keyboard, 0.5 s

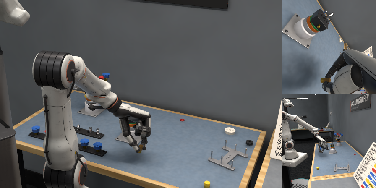R 9 843 1375, 27 87 -41, 79 4 62, 1, tips 21 51 176, 23 82 178, 9 65 89, -14 61 79, -32 59 72. Camera 917, 1 41 91, 100 -1 0

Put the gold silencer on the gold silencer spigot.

> d11 r24 w30 i13 q4 j14 x1
